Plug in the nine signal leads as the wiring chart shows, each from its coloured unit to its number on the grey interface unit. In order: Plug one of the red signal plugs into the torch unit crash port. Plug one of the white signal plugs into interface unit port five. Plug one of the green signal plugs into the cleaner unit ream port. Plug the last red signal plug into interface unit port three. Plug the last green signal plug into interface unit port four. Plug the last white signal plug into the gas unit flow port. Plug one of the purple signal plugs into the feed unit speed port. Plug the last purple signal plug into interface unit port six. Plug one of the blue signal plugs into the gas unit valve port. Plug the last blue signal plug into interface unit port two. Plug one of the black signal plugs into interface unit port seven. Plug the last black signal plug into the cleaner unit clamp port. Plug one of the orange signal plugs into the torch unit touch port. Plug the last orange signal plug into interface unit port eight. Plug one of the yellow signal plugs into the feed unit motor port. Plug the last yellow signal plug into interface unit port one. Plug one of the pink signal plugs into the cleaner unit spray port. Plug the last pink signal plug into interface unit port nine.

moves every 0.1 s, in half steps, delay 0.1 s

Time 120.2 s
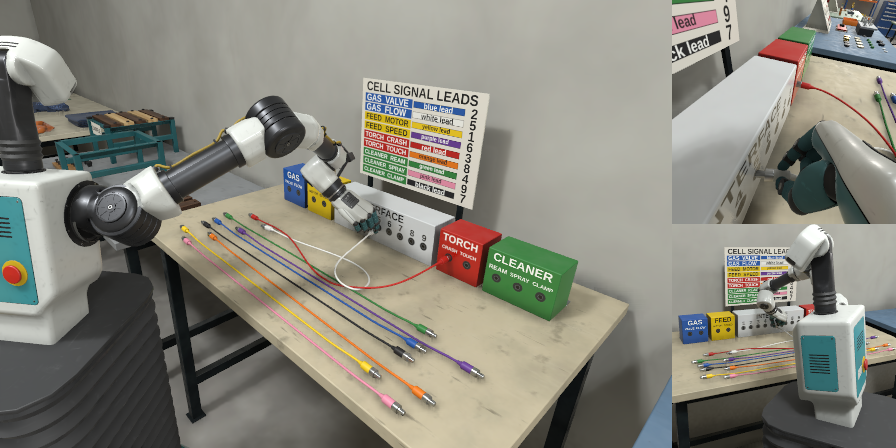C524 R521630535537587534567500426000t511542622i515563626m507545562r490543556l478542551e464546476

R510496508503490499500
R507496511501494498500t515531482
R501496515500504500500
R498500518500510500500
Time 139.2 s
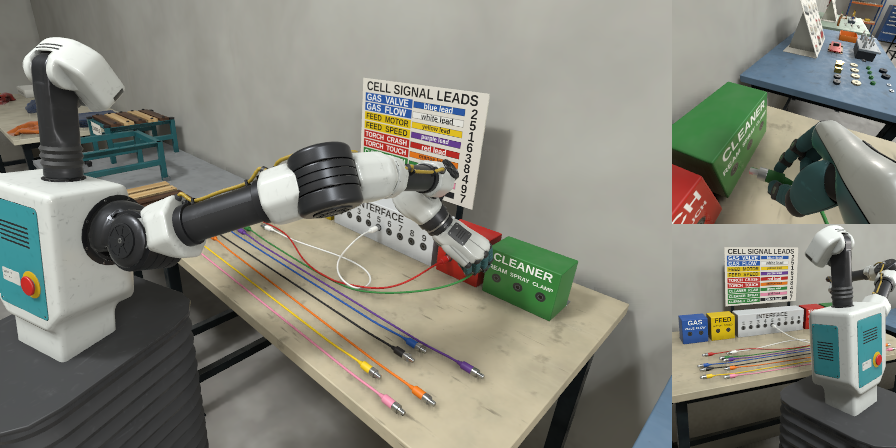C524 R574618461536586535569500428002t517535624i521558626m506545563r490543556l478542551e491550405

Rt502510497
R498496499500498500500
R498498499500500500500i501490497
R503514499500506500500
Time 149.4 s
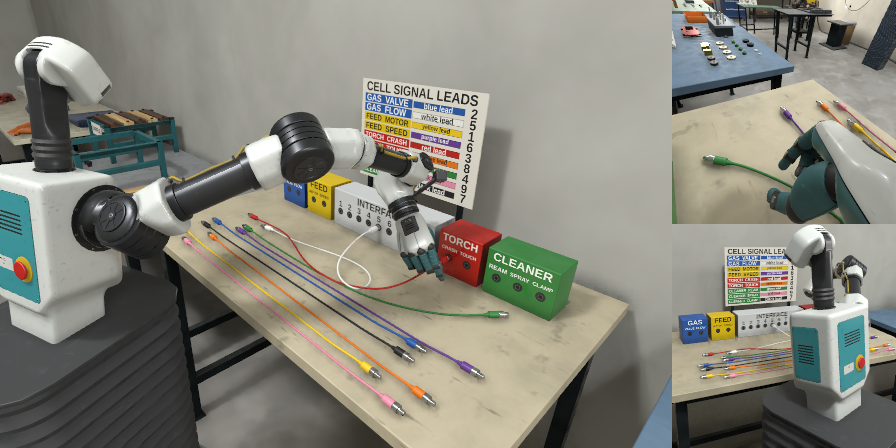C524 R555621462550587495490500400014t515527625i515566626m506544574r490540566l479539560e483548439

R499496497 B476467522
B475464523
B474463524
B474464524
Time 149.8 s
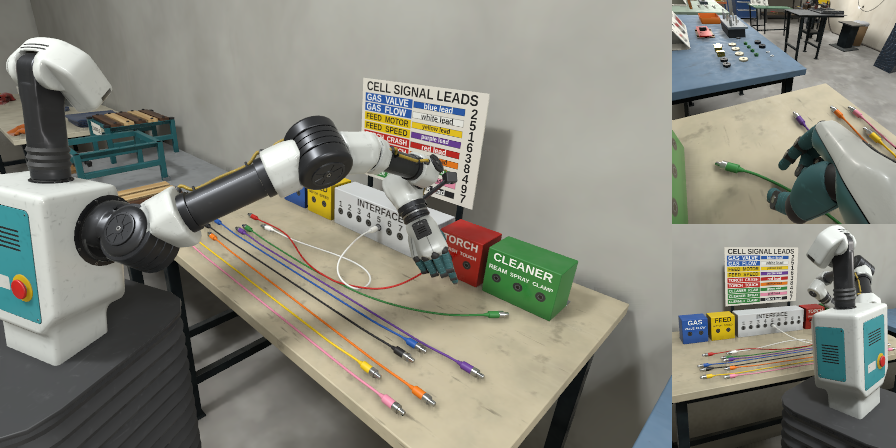C524 R562621459551586499497501400014t515527625i515566626m506544574r490540566l479539560e491548431

B476466523
B478468520
B481473518
B484478515
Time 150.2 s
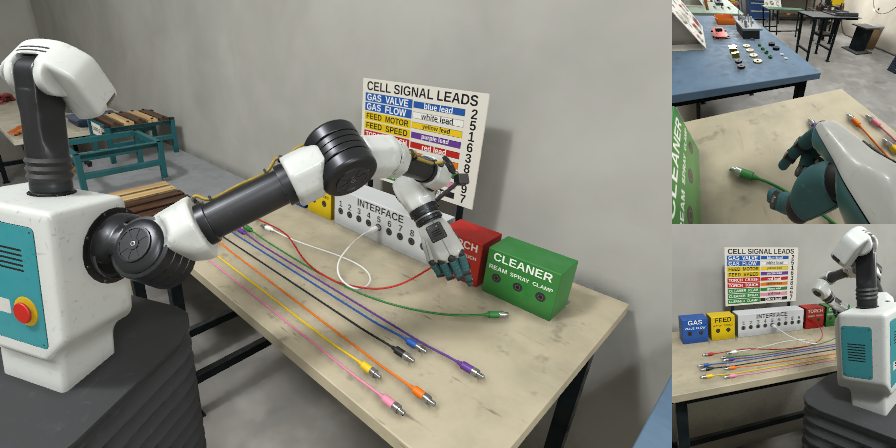C524 R569621457551586502503501400014t515527625i515566626m506544574r490540566l479539560e499548425

B488484511
B493490506
hold
R496496501
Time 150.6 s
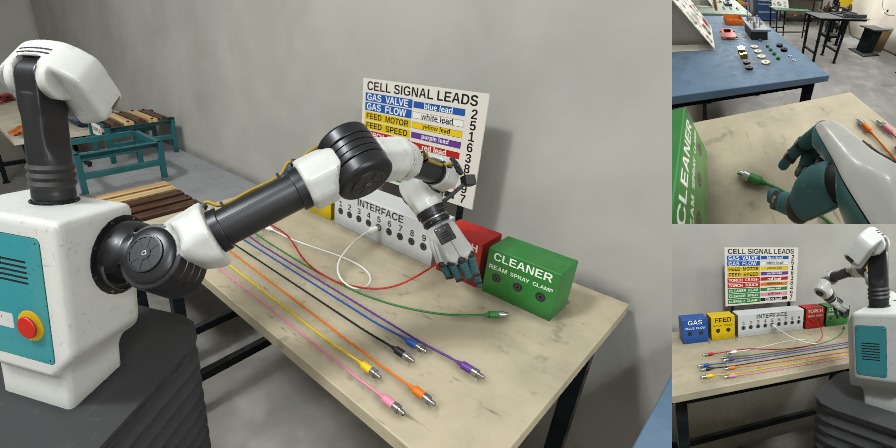C524 R571621456551586504506501400014t515527625i515566626m506544574r490540566l479539560e502547423

hold
hold
hold
hold
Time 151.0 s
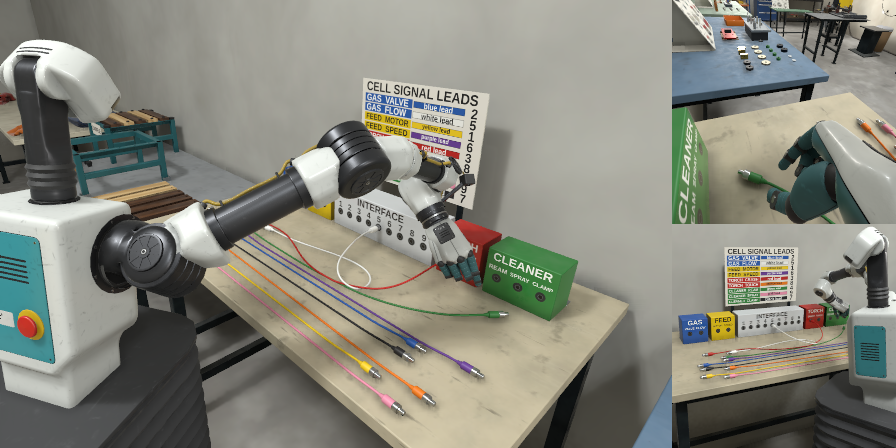C524 R571621456551586503506501400014t515527625i515566626m506544574r490540566l479539560e502548423

hold
hold
R513514494
R530536487
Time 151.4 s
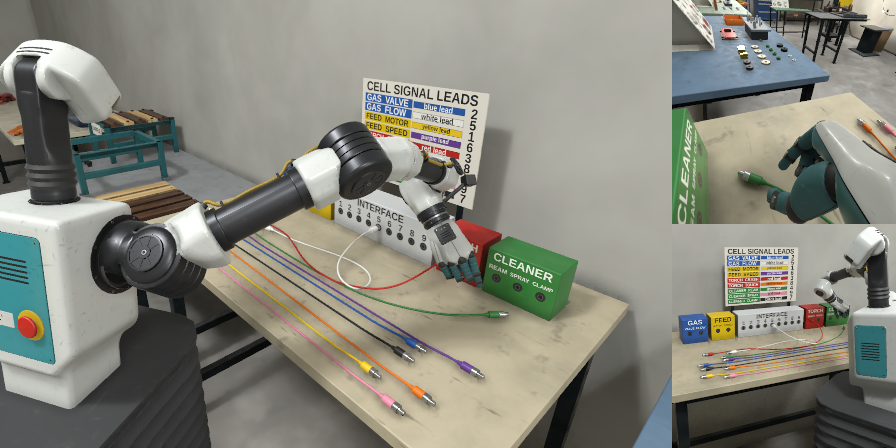C524 R571622456551586504506501400014t515527625i515566626m506544574r490540566l479539560e502548424

R544550484
R548552485500500500500
R535548487
R516542491
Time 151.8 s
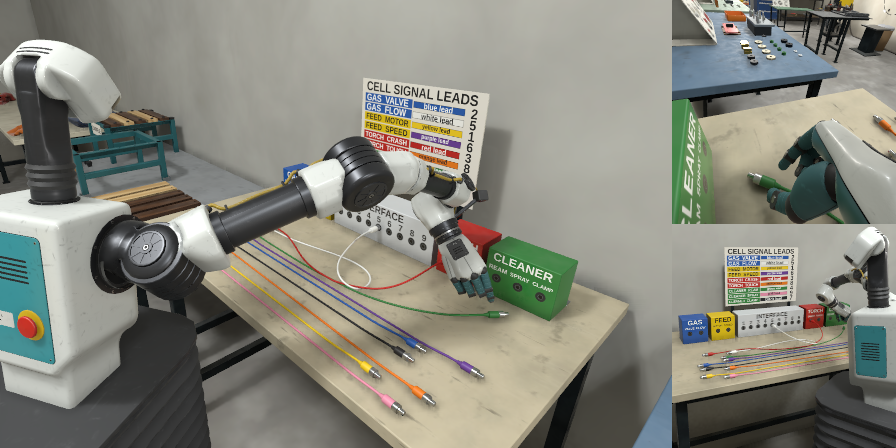C524 R581632453550586503505500400014t515527625i515566626m506544574r490540566l479539560e505558428

R502530494
R497524497
R497518497
R497516497
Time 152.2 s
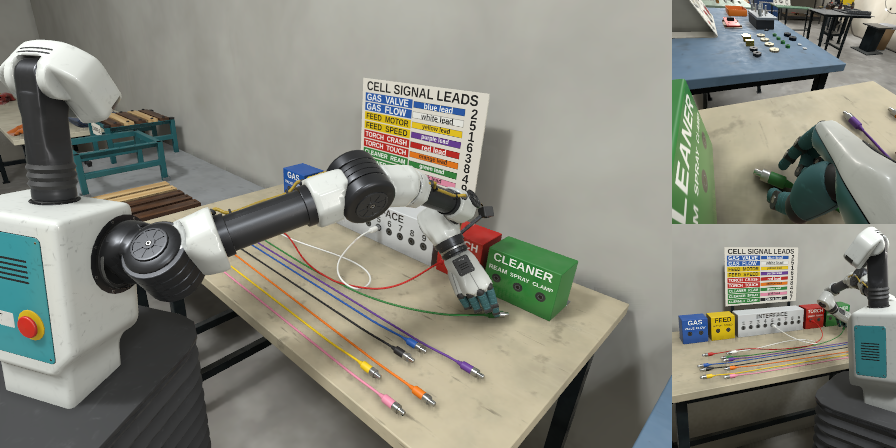C524 R582640453550586503506500400014t515527625i515566626m506544574r490540566l479539560e505561430

R497508497
hold
hold
Rt500506500i501493500
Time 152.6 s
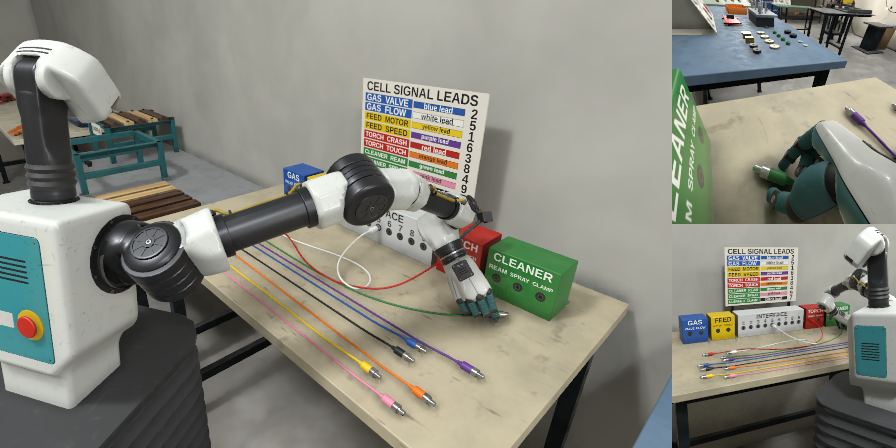C524 R582641453551586503506500400014t515527625i515566626m506544574r490540566l479539560e505562430

hold
Ri501492500
Rt499505500i500492500
Rt499505500i500496500
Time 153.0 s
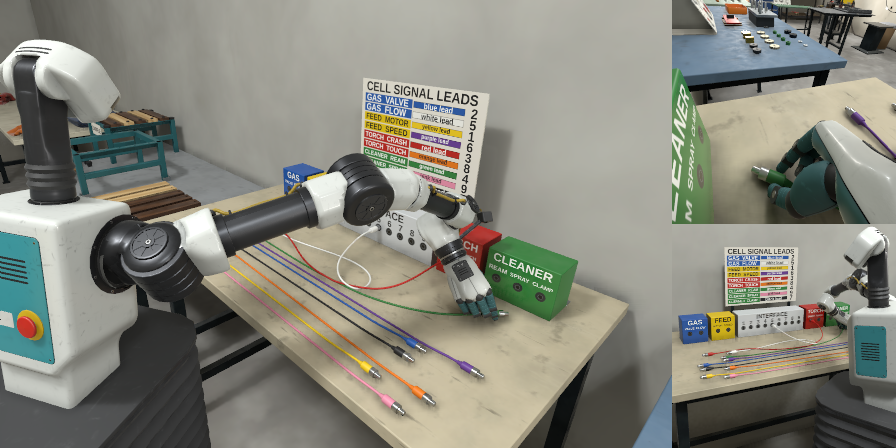C524 R582641453551586503506500400005t516532625i516560627m506544574r490540566l479539560e505562430

Rt500505498i501493497
R496500499t501513495i503486494m500500497r500500498l500500498
Rt502520492i504479490r500500497l500500497
Rt501522492i503479491m500500497
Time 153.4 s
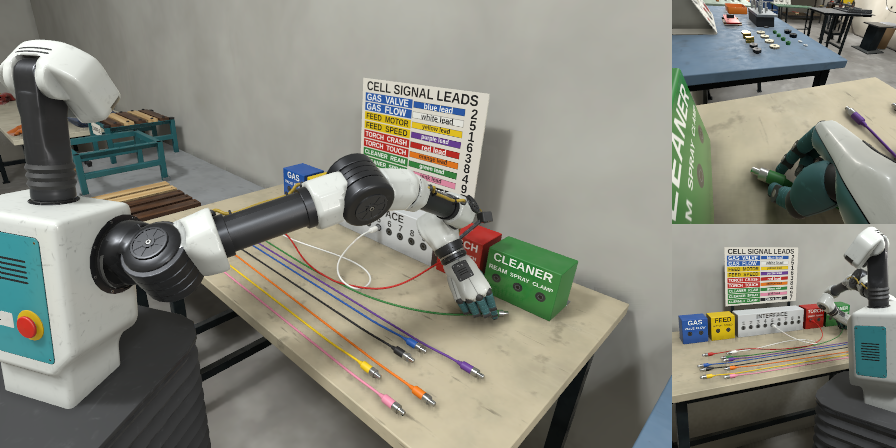C524 R582641453551586503506501400003t516533624i517557626m506544572r490540564l479539558e505562430

Ri502479491m500500497r500500497l501500497
R495496496m500500497r500500497
R495494496m500500497l501501498
Rt503520493m500500497r500500497l500500498
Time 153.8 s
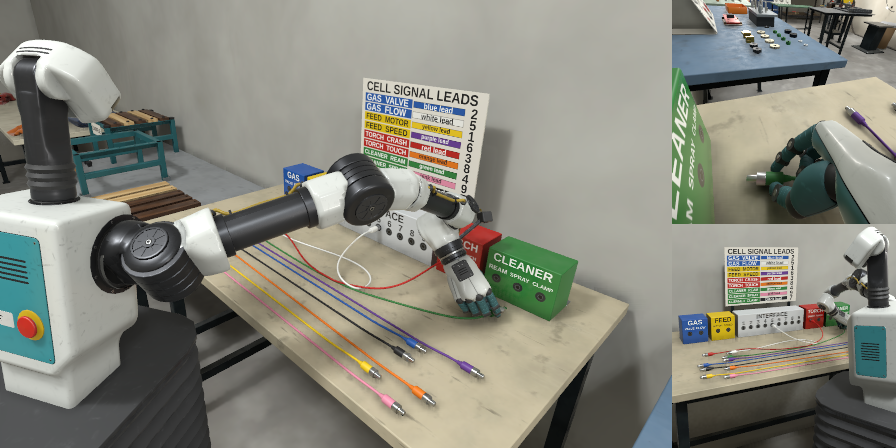C524 R582641453551586504506501400000t513534624i525555626m506544569r491540561l480539555e505562430

Rt506520492i495480490m500500497l500500498
Rt509520493i495479490m500500497r499501497l500500498
hold
Rt509521492i503480491m500501497l500501499
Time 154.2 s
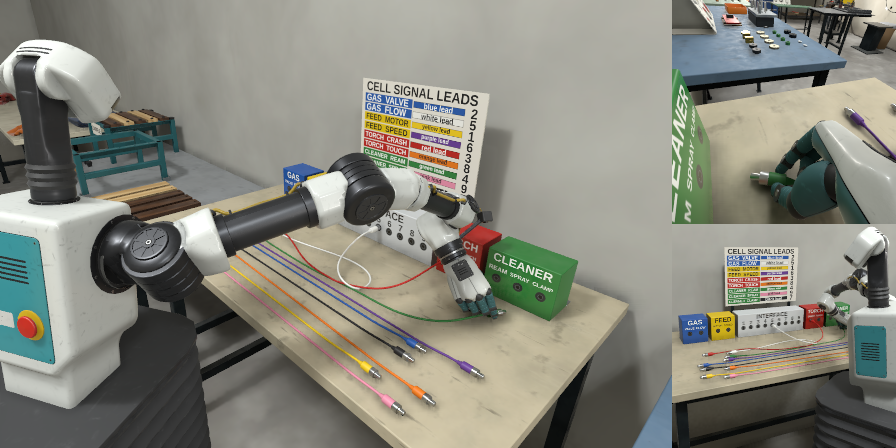C524 R582641453550586503506501400003t516533624i516557625m506544565r490541558l479540553e505562430

Rt504516495i502487495r500501499l500501499
Rt501510497i501492498r500501499
Rl500501499
R497492497t499510497i501491497r500501499
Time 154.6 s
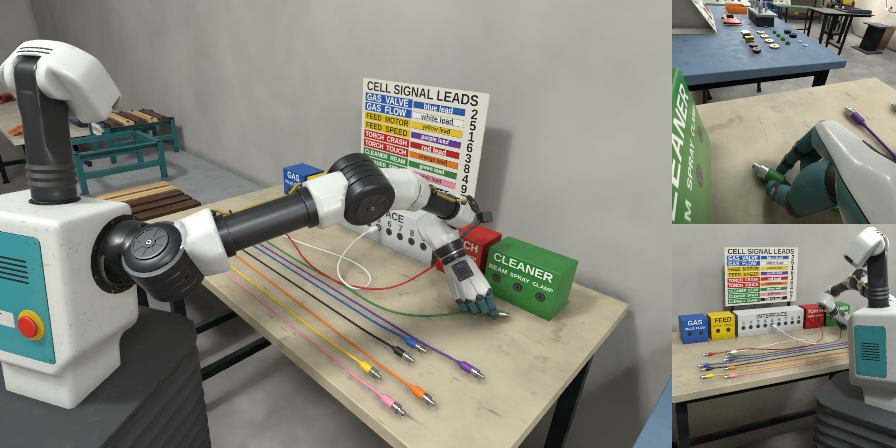C524 R582641453550586503506500400004t519533624i516558626m506545563r490541557l478541552e505562430

Ri502490496l500501499
hold
hold
hold
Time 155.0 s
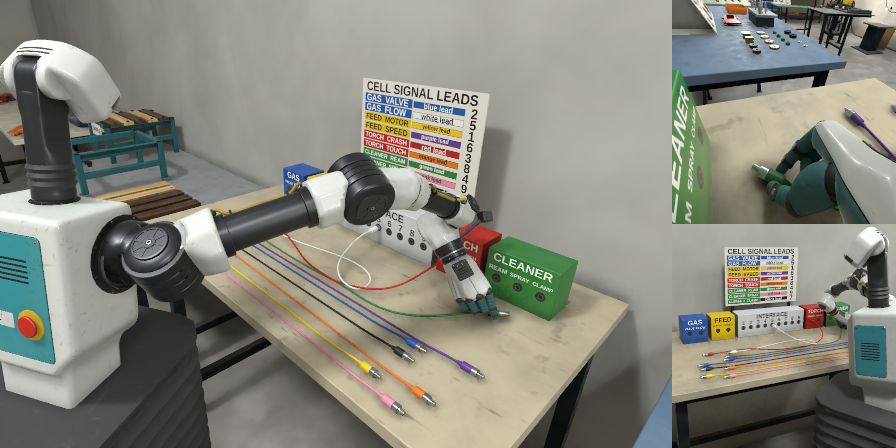C524 R582641452550586503506500400004t518533624i516558626m506545563r490542556l478542551e505562430

hold
R497478497
R498458495
R497438497t499509498i501489497r500501500
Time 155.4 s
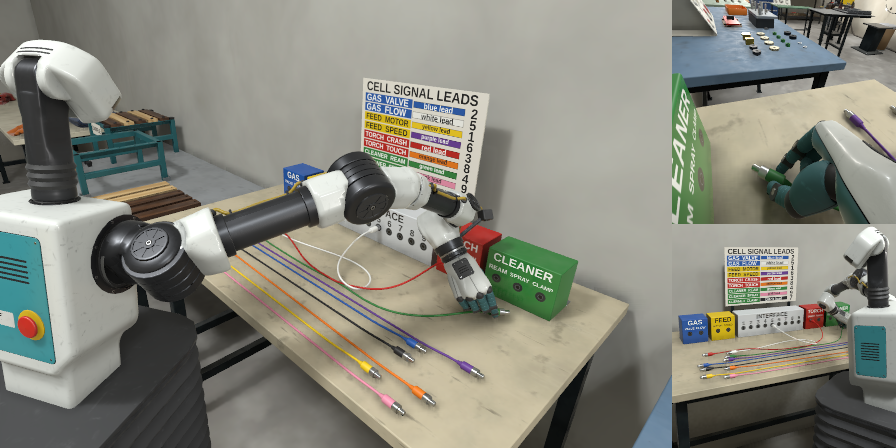C524 R582637452550586503506500400004t518533624i516558626m506545563r490542556l478542551e505560428

R497432497
R499426491499496502500
R498424482497488503500
R493434472495472507500
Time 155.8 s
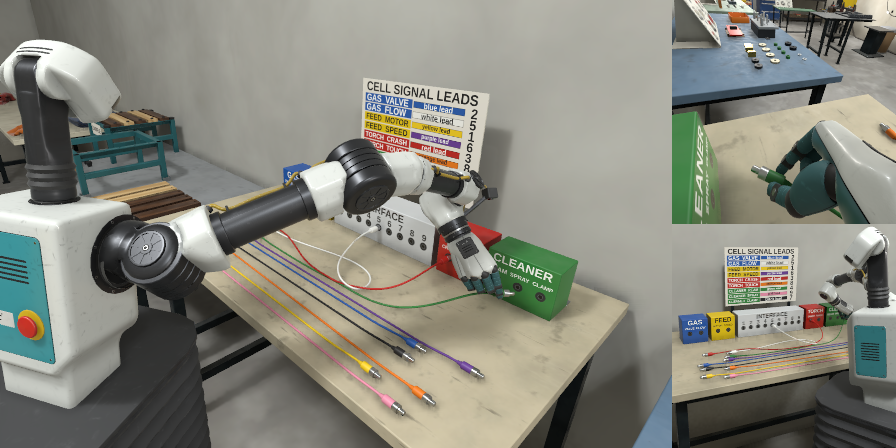C524 R582623451549587505510500400004t517533625i516558626m506545563r490543556l478542551e505552421

R490450469497456509500t500511496i502489496
R482470485499444508500
R474484514501436503500t500513496i503487495
R468502542504438495500t500515495i503485494
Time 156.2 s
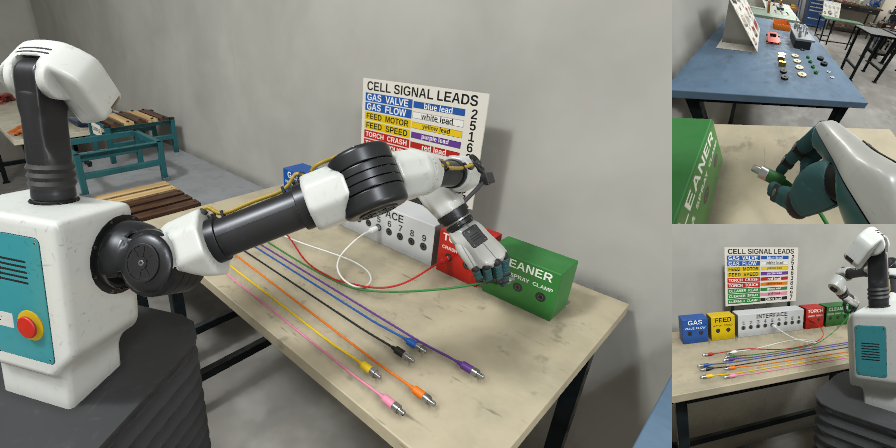C524 R579617449540589520545500411004t517533624i516558626m506545563r490543556l478542551e507551398

R469516557506444489500t500517494i503483493
R482536555505462491500t500515495i501485494
R501554539504482495500t501513496i501488495
R516554525t501511497i501490497
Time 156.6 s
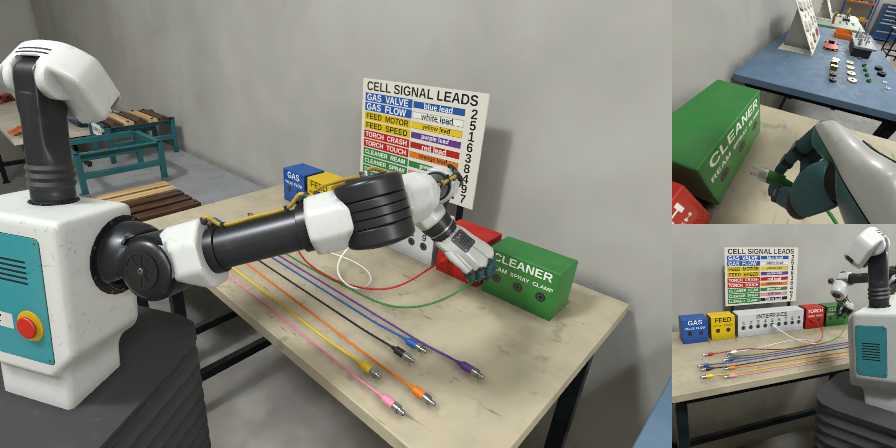C524 R576624460537587534568500427004t516533624i516557625m506545563r490543556l478542551e508555396

R522540523t501513496i502487496
R517518517t501515495i502485494
R508504507t502517494i503482493
Rt502519493i504481492
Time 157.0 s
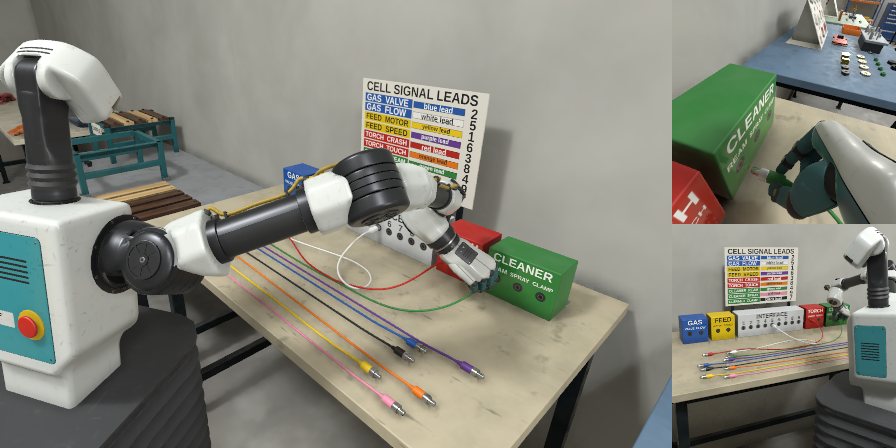C524 R580631464537587534568500427003t516533624i516557626m506545563r490543556l478542551e507553406

R497494497t501513496i502487495
Rt501509498i500490497
hold
hold
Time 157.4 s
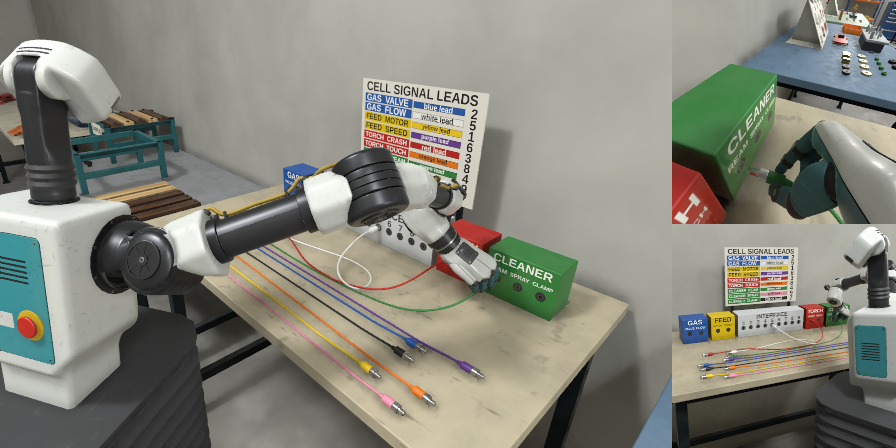C524 R580630464537586534568500427004t516533624i517558626m506545563r490543556l478542551e507553406

R504498501500510500500
R511500506500518500500
R508498507
hold
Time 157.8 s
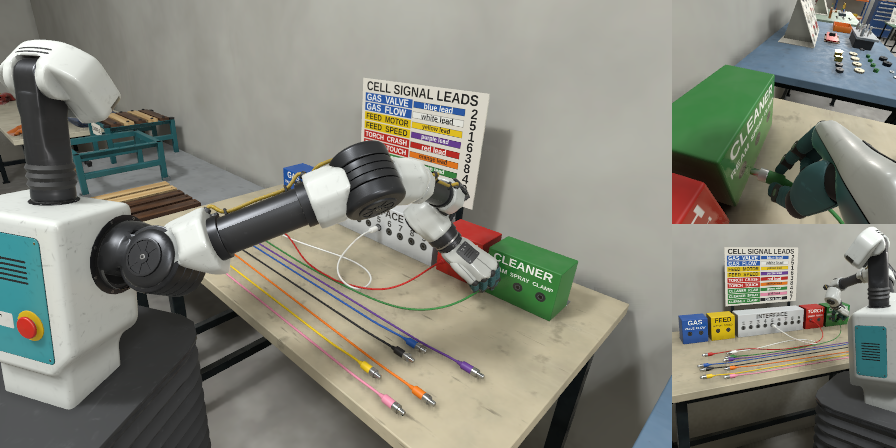C524 R582631465539587531562500422004t516533625i517558626m506545563r490543556l478542551e506552413

hold
hold
R496496499
hold
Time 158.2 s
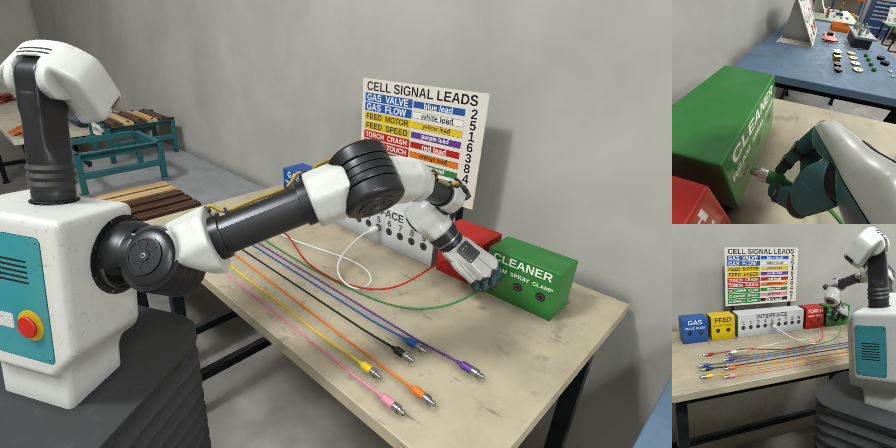C524 R582631465539587531562500422004t516533625i517558626m506545563r490543556l478542551e506552413

R498496499500498500500
R500494500500490500500
R503494499500486500500
R503496499500490500500
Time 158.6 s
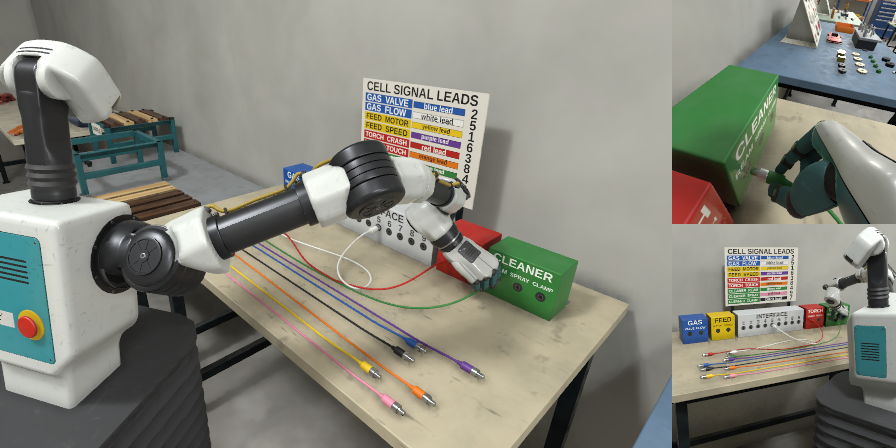C524 R582631465537587533566500425004t516533625i517558626m506545563r490543556l478542551e507552411

R502496501
R499496504
R499496504
R499496502
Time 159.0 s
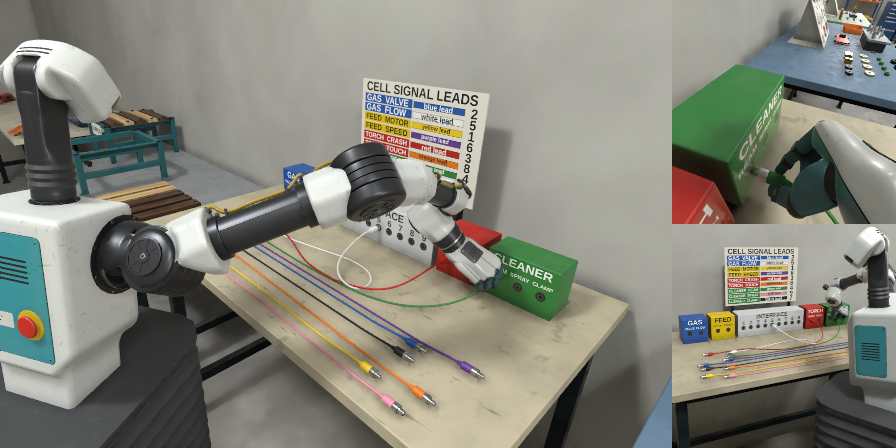C524 R583631466537587534568500426004t516533625i517558626m506545563r490543556l478542551e507552411

R502496501
R502496501
hold
R500494500t503510497
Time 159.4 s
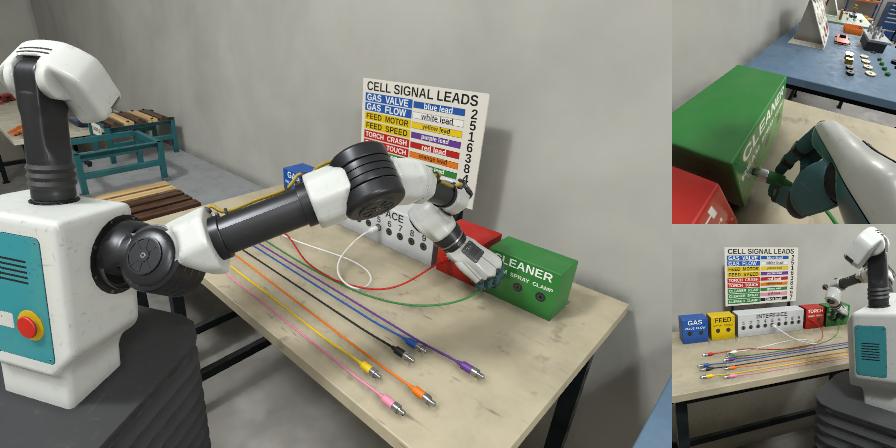C524 R584631466537587534567500426004t516533625i517558626m506545563r490543556l478542551e507552412

Rt503511496i501489496
Rt503514496i501487495
Rt503516495i502485494
Rt503518494i503484493
